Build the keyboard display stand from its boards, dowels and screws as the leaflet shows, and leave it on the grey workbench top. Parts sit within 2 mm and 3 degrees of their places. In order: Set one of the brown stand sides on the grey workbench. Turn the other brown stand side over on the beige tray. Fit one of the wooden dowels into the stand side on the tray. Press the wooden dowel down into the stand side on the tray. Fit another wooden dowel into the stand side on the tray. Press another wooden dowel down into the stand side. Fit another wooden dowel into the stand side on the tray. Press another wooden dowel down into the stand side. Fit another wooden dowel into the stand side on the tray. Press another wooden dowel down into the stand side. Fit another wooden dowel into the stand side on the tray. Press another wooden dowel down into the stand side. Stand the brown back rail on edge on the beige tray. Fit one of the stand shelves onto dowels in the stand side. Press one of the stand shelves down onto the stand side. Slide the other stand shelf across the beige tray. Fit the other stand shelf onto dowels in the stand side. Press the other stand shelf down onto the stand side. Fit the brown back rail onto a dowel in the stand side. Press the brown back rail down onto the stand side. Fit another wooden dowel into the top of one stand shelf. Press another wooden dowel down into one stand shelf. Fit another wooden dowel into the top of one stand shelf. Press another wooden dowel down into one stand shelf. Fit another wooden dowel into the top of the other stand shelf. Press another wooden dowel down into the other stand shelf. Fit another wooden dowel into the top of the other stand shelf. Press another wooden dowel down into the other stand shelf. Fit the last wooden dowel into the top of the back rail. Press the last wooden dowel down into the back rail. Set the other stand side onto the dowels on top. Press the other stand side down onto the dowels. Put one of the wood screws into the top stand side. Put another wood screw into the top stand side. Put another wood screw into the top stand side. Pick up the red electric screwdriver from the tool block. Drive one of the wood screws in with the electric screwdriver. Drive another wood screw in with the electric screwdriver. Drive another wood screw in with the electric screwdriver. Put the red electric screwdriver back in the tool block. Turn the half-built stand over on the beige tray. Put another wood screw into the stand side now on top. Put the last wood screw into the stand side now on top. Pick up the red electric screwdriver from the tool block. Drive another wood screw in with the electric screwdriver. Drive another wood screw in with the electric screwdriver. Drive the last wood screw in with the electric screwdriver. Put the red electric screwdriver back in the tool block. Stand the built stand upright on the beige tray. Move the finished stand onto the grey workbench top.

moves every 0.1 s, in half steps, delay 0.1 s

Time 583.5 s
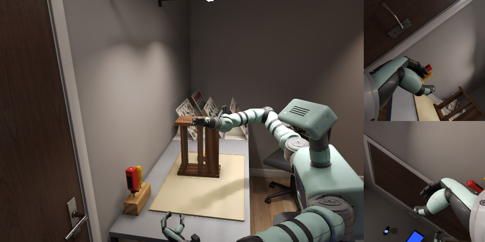C518 R517592517483474405402500518030t513518604i518561605m503561605e612609589 L489660451517475595598501482031t513482604i518439605m504439606e538624365

hold
R502496499 B500496500
B500489500
L503496503500500500500 B500481500
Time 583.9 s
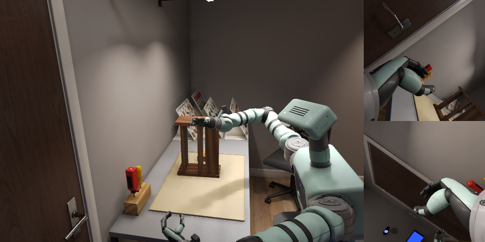C518 R517592518483474405402500518030t513518604i518561605m503561605e612609591 L490660452517474595598501482031t513482604i518439605m504439606e539623367

B500473500
B500465500
B500458501
B501452501
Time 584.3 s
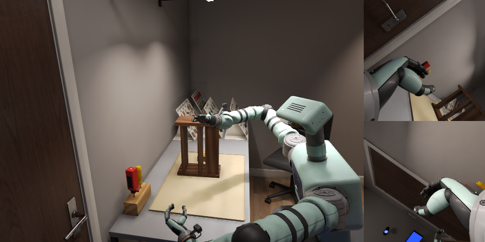C518 R520592533483474405402500518030t513518604i518561605m503561605e615609606 L493660467517474595598501482031t513482604i518439605m504439606e542623382

B501447500
B500442500
B500437500
B500434500
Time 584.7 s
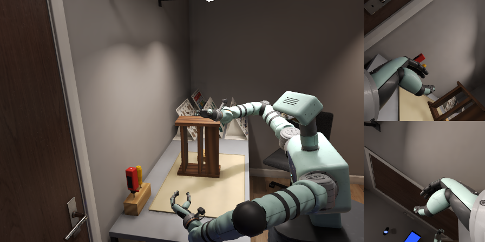C518 R525592558483474405402500517030t513518604i518561605m503561605e620609631 L497660492517474595598501482031t513482604i518439605m504439606e547624407

B500432500
B500431501
B501431501
B501431500
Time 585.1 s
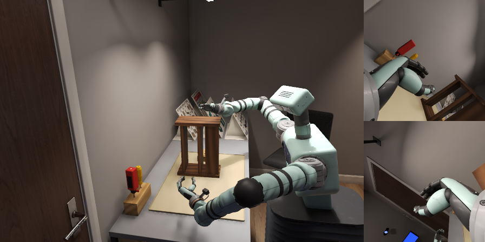C518 R531592589483474405402500517030t513518604i518561605m503561605e625609661 L503660522517474595598501483031t513482604i518439605m504439606e553624437

B500433500
B500436500
B500439500
B500443501
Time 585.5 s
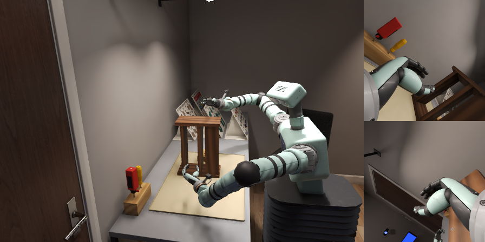C518 R536592615483474405402500517030t513518604i518561605m503561605e630609683 L508660548517475595598501483031t513482604i518439605m504439606e557624458

B500449501
B501455500
B501461500
B500467500
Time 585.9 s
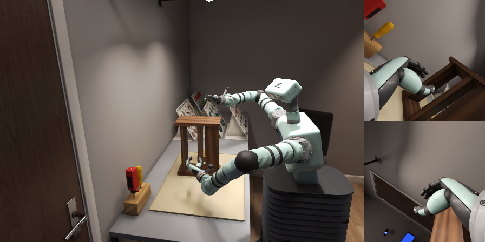C518 R540592636484474405401500517030t513518604i518561605m503561605e634609706 L512660569517475595598501483031t513482604i518439605m504439606e561624481

B500475500
L503496497 B500483500
B500491500
hold
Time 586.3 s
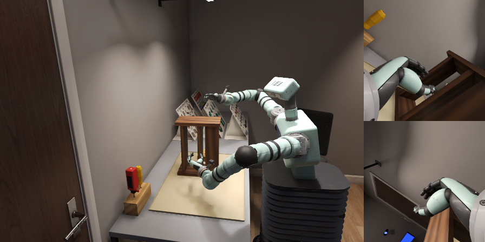C518 R542592646484474405401500517030t513518604i518561605m503561605e636609717 L514660579517475595598501483031t513482604i518439605m504439606e564624492

hold
hold
hold
hold
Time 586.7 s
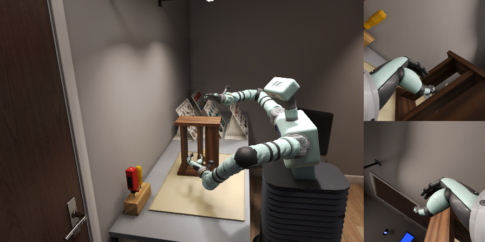C518 R542592645483474405401500517030t513518604i518561605m503561605e636609718 L514660579517474595598501483031t513482604i518439605m504439606e564624493

hold
hold
hold
R494540505 L503500505
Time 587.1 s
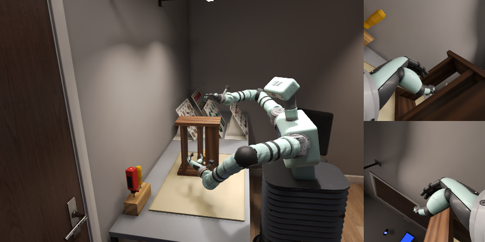C518 R542592645483474405401500517030t513518604i518561605m503561605e636609718 L514660579517474595598501483031t513482604i518439605m504439606e564624493

R488584513 L505504512
R488598521 L506508514
R488598528 L507508512
R489596530 L507508512
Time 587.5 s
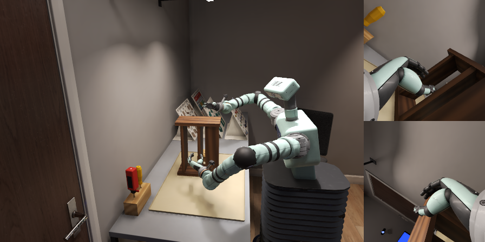C518 R539610649483474405402500517030t513518604i518561605m503561605e634614719 L515662581517474595598501483031t513482604i518439605m504439606e563625494

R490594528 L507506512
R490594526e479534500 L505506512
R488596526e472536496 L505506512500502500500
R485596523500502500500 L506504514
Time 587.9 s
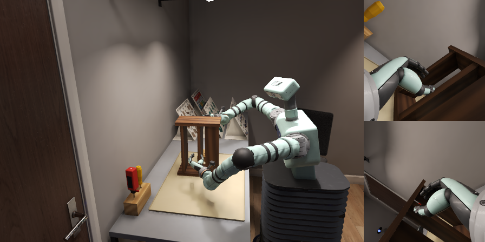C518 R536632656484474405401500517030t513518604i518561605m503561605e631622719 L516664584517474595598501483031t513482604i518439605m504439606e562627496

R485596516 L506502514
R484598499 L506502514
R480592482 L506500514501500498500
R477576458 L506500516
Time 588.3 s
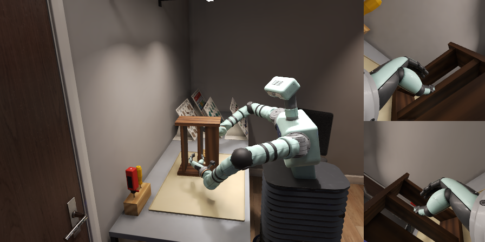C518 R532654658483473405402499518030t513518604i518561605m503561605e624633718 L517665588518474595598500482031t513482604i518439605m504439606e561628499

R479558438e450548473 L505500518
R485532437502502499500e459532476 L507498527
R490508449 L508496536
R498496472 L509494526
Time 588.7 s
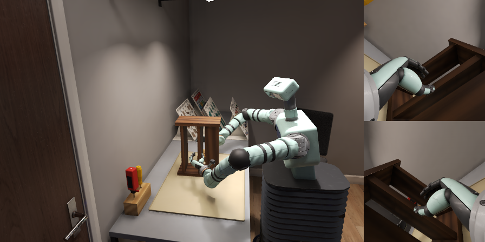C518 R527666646482474405402500518030t513518604i518560605m503561605e615644713 L517666593518474595598500482031t513482604i518439605m504439606e559630501

R503496490
hold
hold
hold
hold
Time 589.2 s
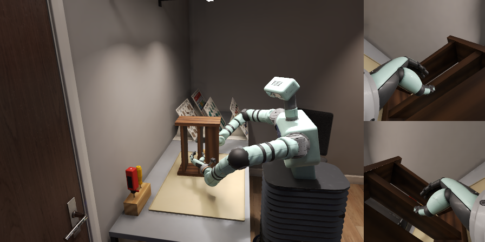C518 R527666644482474405402500518030t513518604i518561605m503561605e614645712 L518666596517474595598500482031t513482604i518439605m504439606e558630503

R502496501
hold
R502496501
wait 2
R500496485 L504496514
R500496473 L507496527
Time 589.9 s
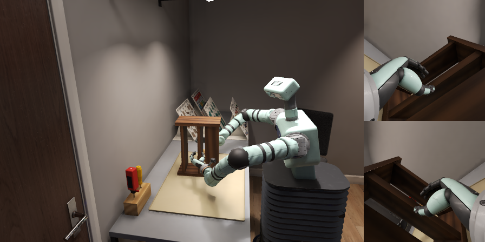C518 R526665644482474405402500518030t513518604i518560605m503561605e613645711 L518666596517474595598500482031t513482604i518439605m504439606e558630504

R498496470 L508496529
R498496472 L509498528500502500500
R500496473 L508498523e491502524
R499498475 L506496523
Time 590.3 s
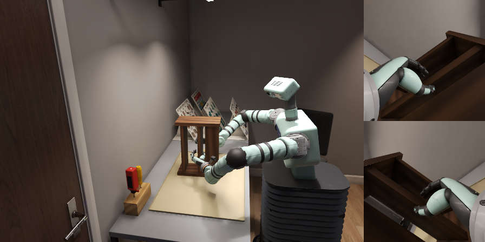C518 R526665638482474405402500518030t513518604i518560605m503561605e611646710 L519665602518474595598500481031t513482604i518439605m504439606e557631507

R498498477 L506496523
R498496479 L507496521
R499496487 L505496512
L505496504
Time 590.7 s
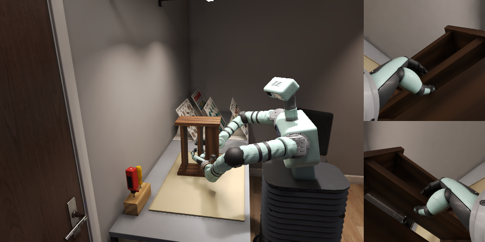C518 R525666633482474405402500518030t513518604i518560605m503561605e609648708 L520665607518474595598500481030t513482604i518439605m504439606e556631511

hold
R504496499
Rt500502500i500497500m500497500 Lt500498501i500503500m500503500
Rt500504500i500494500m500495500 Lt500496501i500505500m500506500
Rt500504500m500495500 Lt500496500i500505500
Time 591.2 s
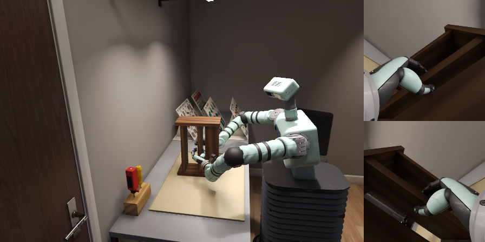C518 R525665632482474405402500518028t513519604i518559606m503560605e609649708 L520665607519474595598500481027t513480605i518441605m504441606e556631511

Rt500504500i500494500m500495500 Lt500494500i500505500m500506500
Rt500504500i500494500m500495500 Lt500494500i500505500m500506500
Rt500504500i500496500m500495500 Lt500495500i500506500m500501500
Rt500504500i500500499m500495500 Li500501500m500500499
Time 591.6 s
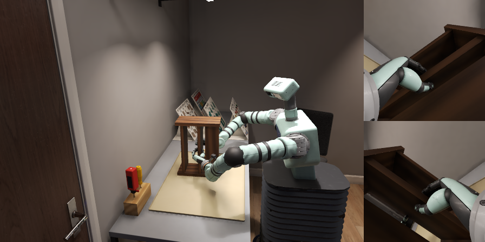C518 R525665633482474405402500518019t513523604i518554606m503554605e609648708 L520665607518474595598500481016t513475605i518446606m504446606e556631511

Rt500504500m500500499 Lt502478492i499514495m500509496
Rt501510497i499490497m500496498 Lt505460476i498527486m500517492
Rt503530486i498475490m501488494 Lt509452460i498536476m501522488
Rt507544469i498465480m501480490 Li498535477
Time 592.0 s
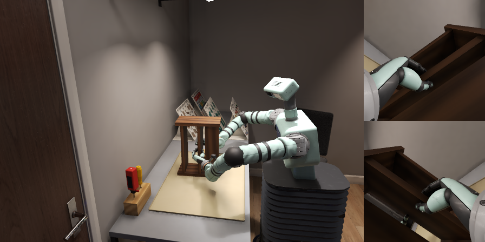C518 R525665633482474405402500518015t513526605i518553605m503554606e609648708 L520665608518474595598500481012t513472605i518447606m503447605e556631511

Rt508546464i497463476m501479489 Lt509453461i498536477m502522489
Rt508547463i497463475m501479488
Rt509546463
hold
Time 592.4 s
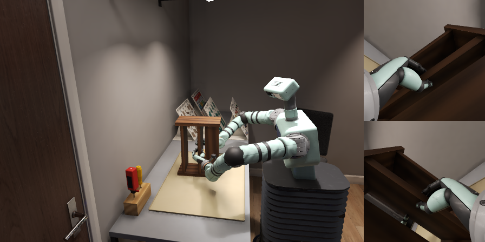C518 R525665633482474405402500519011t513528604i518551605m503552605e609649708 L520665608518474595598500481011t513471604i518448605m503447606e556631511

hold
R502490499 L501490498
R502484499 L501484498
R502474499499500498500 L502476499501500498500
R505466497498500491500 L505466497498500491500
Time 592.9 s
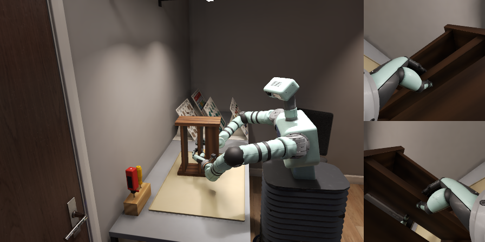C518 R525665633482475405402500519011t512528604i518551605m502552605e610648708 L520665608518474595598499481011t512471604i517448605m503448606e556631511

R509460496495500480500 L507458498497500480500
R511456497494500471500 L509452498496500472500
R509452496493500467500e505454510 L509454498495500467500
R507458496493500467500e504454507 L509460496495500467500
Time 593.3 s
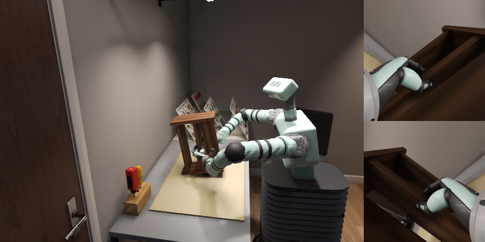C518 R525658633477475406403516519011t513528604i517551605m502551605e612642711 L520659608514475596597484482011t513471604i517448605m503448606e557623508

R507466496493498467500e503458505 L507466496493502467500
R509470496493498467500 L507470498494502465500
R511476497493500467500 L509470498495500467500e511458497
R514478496493500467500t507546463i498462475m502481490 L511474497495500467500e511460499
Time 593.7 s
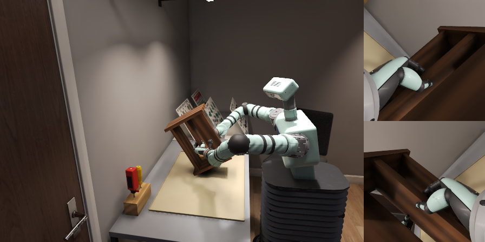C518 R525653632471476407411543517011t514528604i517552605m502550605e613632713 L521653607507477597589457483011t514471604i517447605m503449605e560613505

R514482496495500467500 L511480497493502467500i499537476
R511486497495500467500 L511486497493502467500
R509488496493498467500 L509488496495500467500
R510490495494498465500 L509490496495500467500
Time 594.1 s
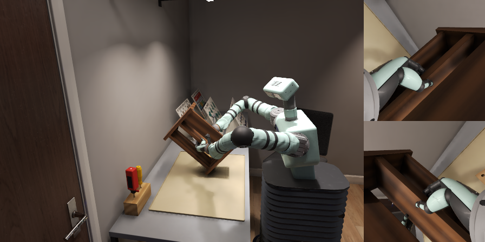C518 R527651632464481409428568514010t515528604i517552606m503550605e614617712 L522650607501481598571431486010t515471604i517447606m503449605e563603504

R512492495494500465500 L509490496495500467500
R514490496493500467500 L511490497495500467500t506454462i499537475
R514490496493500467500 L511488497493502467500
R511490497493500467500t505545464i498461474 L511488497494502465500
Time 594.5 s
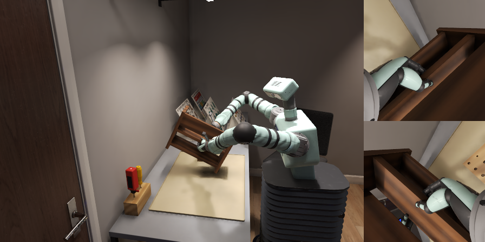C518 R528651632460486409447584510010t515528604i518552606m503551605e614610710 L523650607497486599554416490010t515471604i517447606m503448605e565600503

R511490497493500467500 L512490495495500465500
R512490495493500467500 L514490496495500467500
R514490496493498467500 L511490497495500467500
R513492498493498467500 L511490497494500465500t505454463m502521488
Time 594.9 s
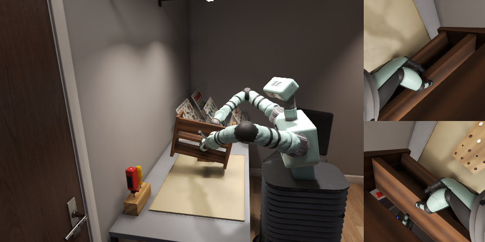C518 R530650631457493410471596506011t515528604i518552606m504551605e614604708 L525650606494492600529404494010t515470604i517447606m503448606e566599502

R513492498493500467500 L511490497494500465500
R513490498491500466500 L511490497495500467500
R513490498492500464500 L511490497495500467500
R511492497493500467500 L511490497495500465500t506455464m502523487
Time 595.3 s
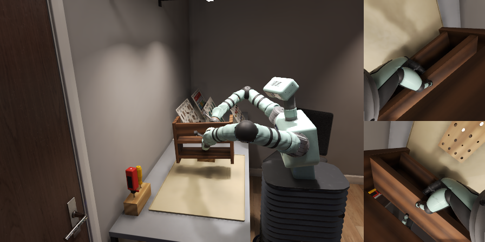C518 R532650631456500410498600501011t515528604i518552606m504551605e613601706 L527650606493500600502400500011t514470604i517446606m502447606e566599502

R511492497493500467500t505545465m501479488 L511490497495500465500
R511490497491500466500e482494484 L511490497494500465500
R513490498491500466500 L511490497494500465500
R514492496493500467500 L511490497495500467500
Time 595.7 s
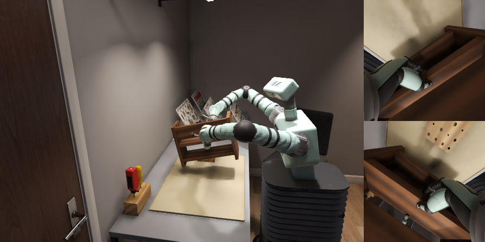C518 R533650631457507410528596494011t511529603i518552606m503553606e610599702 L528650606494508600471404506011t512470604i518447606m505446606e564599505

R512492495493500467500t509544466m502476487 L511492497495500465500
R509492496491500466500 L511492497494500465500
R509492496492502464500i497463475m502474485 L511490497494500465500
R511490497494500465500 L511490499494500465500t512456466i497536476m499527485
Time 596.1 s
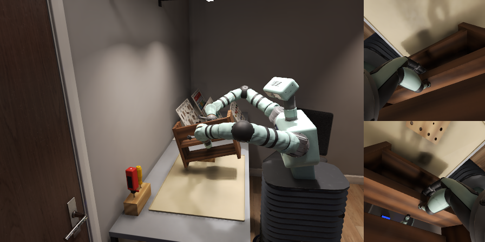C518 R535650630460513409550586490010t507530603i518551605m503555607e607599700 L530650605497513599450414510010t508469603i518448605m506444607e563600508

R511490497493500467500 L509490498495500467500
R509492496492500469500 L509492498494500469500
R507494498495500480500t519543467i497467477m501472484 L507492498497500480500t517457467i497534477m499529483
Re486504490 L506492500500500494500
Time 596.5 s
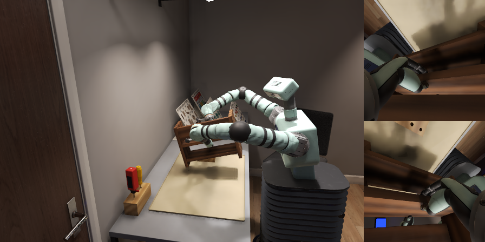C518 R536650630464519409572568486008t500531601i518547605m504556607e602601697 L531650605502519598428432515008t502468601i519451605m505443607e561602512

R507492498 Lt521458467m499530483
Rt523542467m500472483
hold
R505494497496502493500t524542466 L507492498498500491500t522458466
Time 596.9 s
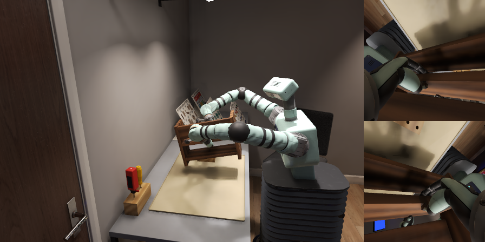C518 R537650630464520409573567486007t501531601i518547605m505556607e602600697 L531650605502519598428433515008t502467601i519451605m506443607e561602512

R507494498494502477500 L507494498497500476500e489510524
R507496498493500467500t524543465 L507496498495500467500t523457465m499530482
R509500496494500465500t524543464m500471482 L507500498494500465500
R507506496494500465500 L507506498492498464500
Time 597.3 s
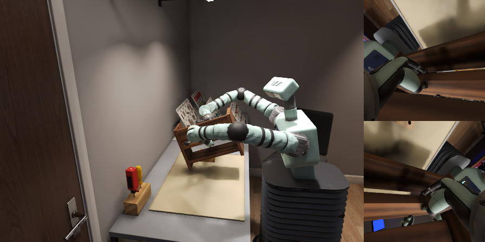C518 R537650630467521408582555484008t502531602i519547605m505555607e600602695 L532650605506521598418445517008t502468602i519451605m506443607e559604515

R507510498492500464500 L507508498492498464500t523456463i498533477
R507514498492500464500e471532479 L509512498494500465500
R507518498491502466500t522546462m501473484e469530477 L507518498494500465500
R507524498494502465500e467540478 L507526498492500464500
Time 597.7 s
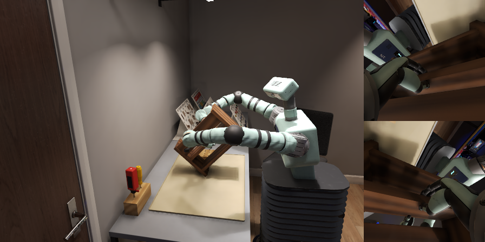C518 R538654630474524407594527481010t504528603i518547605m504554606e594608691 L533653605512524596406473519010t505470603i518451605m504445606e556611521

R504536495494500463500e465550475 L503538497492500464500t523454461
R497546497496500470500t519545466m501477488e468554480 L497546497492500469500t520454464i498530479m501524487
R490548497498500479500e477544485 L490548499493500479500
R487544501499500487500t527542470i498475481 L485546500495500490500t528458468i499524482
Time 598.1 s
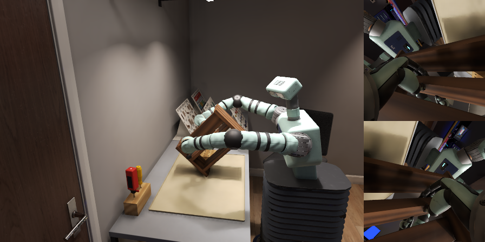C518 R540658630480524405598504480000t489533597i517539601m503551605e589616688 L535658605519525595402497520000t489465597i517460601m503447606e554620526

R489536501t532538475i499479484 L488538499t532462473i499521485
R494528500 L492530498
R496520501
hold
